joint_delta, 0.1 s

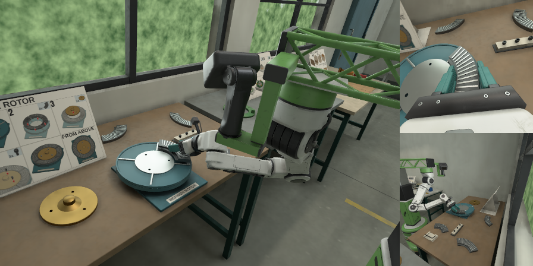R joints 108 49 -126 139 -10 -70 -120, 746 -166 85, 81 -24 -53, -28 -96 1, 51. Torso joints 415. Base. Camera 309 698 700, 32 -81 -49, -89 -43 13

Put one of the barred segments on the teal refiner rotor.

R502498498501494500502487
